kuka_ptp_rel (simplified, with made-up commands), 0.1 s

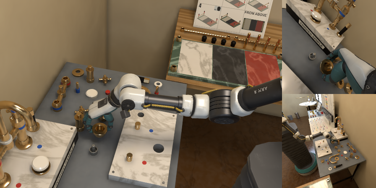R joints 17 28 74 32 -56 -9, 523 -437 59, 0 0 -100, 100 -1 0, 49, tips 15 13 124, 24 77 126, 6 77 125, -10 42 56, -22 42 51. Torso joints 453. Base. Camera 504 299 938, -12 -72 -69, -99 9 8

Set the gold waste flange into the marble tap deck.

GRIP(34.6)
